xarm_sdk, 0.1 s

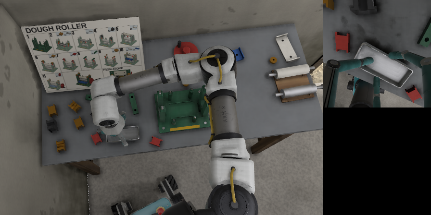R 426 -41 35, 0 0 -100, -37 -93 0, 45, tips 0 -16 199, 32 17 200, -32 17 200. Base. Camera 108 -70 1179, 28 -14 -95, -46 -89 0
arm.set_servo_cartesian([426.3, -41.5, 35.1, -179.8, 0.0, -21.8])
arm.set_gripper_position(221)
arm.move_thumb(0.0, -15.6, 199.4)
arm.move_index(31.7, 16.5, 200.1)
arm.move_middle(-31.7, 17.1, 200.0)
base.move(0.0, 0.0, 0.0)

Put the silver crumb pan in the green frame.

arm.set_servo_cartesian([426.0, -40.6, 97.1, -179.8, 0.0, -21.8])
arm.set_gripper_position(146)
arm.move_index(9.3, 13.3, 195.3)
arm.move_middle(-10.6, 14.8, 195.4)
base.move(0.1, 0.2, 0.0)
